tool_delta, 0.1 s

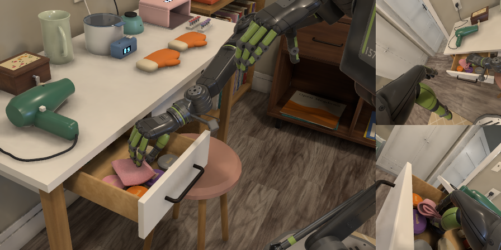R -85 660 825, -41 87 -29, -69 -50 -52, 8, tips 17 28 126, 22 52 126, 4 50 126, -13 48 121, -27 49 110. L 170 321 728, 0 100 0, 96 0 28, 96, tips 15 12 123, 21 -106 124, 4 -106 125, -13 -107 122, -28 -104 102. Camera 706, 3 55 83, 100 -5 0

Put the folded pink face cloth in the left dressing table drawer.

R501500501500500500519t498494498i499519500m500524501r500525502l498524501 L500500500500500500500
